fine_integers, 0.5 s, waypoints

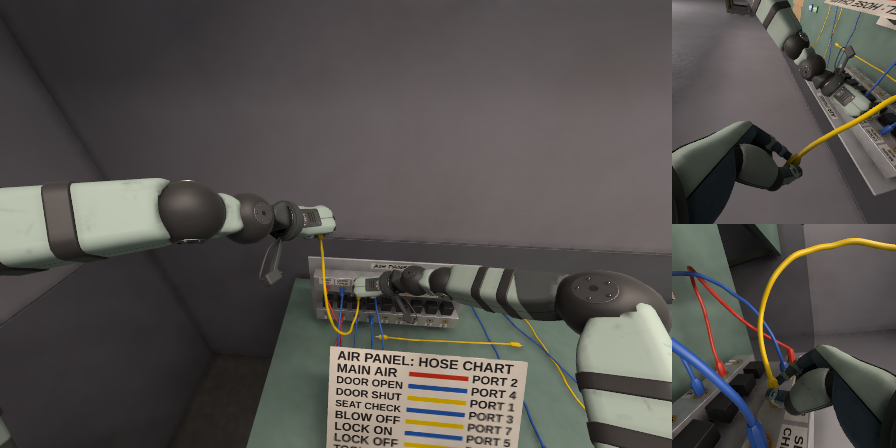R 574 -14 1036, 46 19 -86, -14 98 14, 1, tips 14 29 104, 14 50 105, 6 37 53, -8 35 47. L 519 87 1301, 64 14 -76, -37 92 -14, 3, tips 13 -29 105, 13 -50 105, 5 -38 53, -8 -36 47. Base. Camera 141 9 1598, 81 9 -58, 11 -99 0
57416,-1371,103629,-1425,26316,2391,139,1386,2938,10430,1359,4952,10515,581,3722,5327,-803,3494,4728,51934,8669,130099,-5191,23732,-52,265,1279,-2867,10470,1317,-4980,10539,540,-3803,5278,-824,-3576,4703,0,0,0

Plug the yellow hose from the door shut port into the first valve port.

58117,-1445,103563,-1397,26291,2387,0,1586,5446,9333,1808,2546,9345,578,3799,5249,-904,3576,4654,52009,8674,130069,-5193,23743,-56,2,1378,-4048,10058,1507,-3819,10142,537,-3804,5267,-822,-3579,4695,3,6,0
